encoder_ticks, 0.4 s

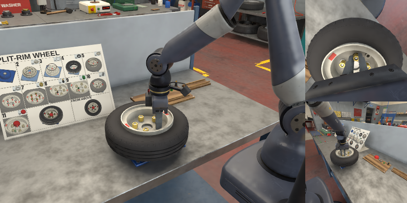R joints -35 32 98 0 50 157, 392 232 86, 0 0 -100, -85 53 0, 16. Torso joints 530. Base. Camera -202 661 573, 73 -49 -48, -55 -83 2
1650,2412,3164,2047,2617,3834,16,530,0,0,2048

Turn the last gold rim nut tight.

1649,2412,3165,2050,2615,3955,31,530,0,0,2048
